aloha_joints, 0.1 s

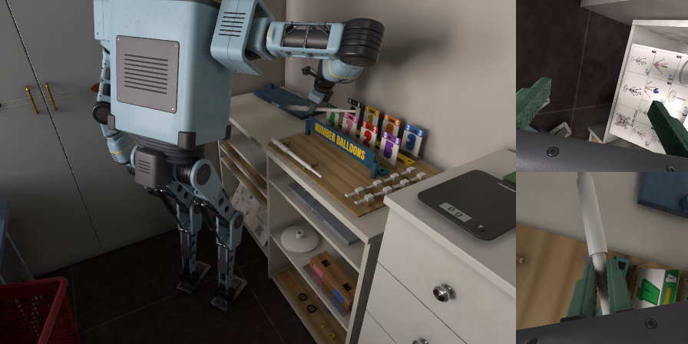R joints 72 101 -86 134 82 -35 -56, 317 -367 913, 34 37 -86, 94 -11 32, 13. L joints 1 25 -48 46 -138 -21 -114, 132 298 441, 55 -22 -80, 66 -48 58, 110. Torso joints 474. Base. Camera -876 -774 1435, 73 40 -55, 47 -88 -3
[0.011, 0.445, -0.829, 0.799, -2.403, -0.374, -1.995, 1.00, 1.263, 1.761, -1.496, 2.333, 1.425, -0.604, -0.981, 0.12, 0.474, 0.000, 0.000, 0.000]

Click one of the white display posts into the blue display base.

[0.012, 0.445, -0.830, 0.798, -2.403, -0.375, -1.994, 1.00, 1.299, 1.639, -1.403, 2.333, 1.302, -0.742, -0.913, 0.00, 0.474, 0.000, 0.000, 0.000]
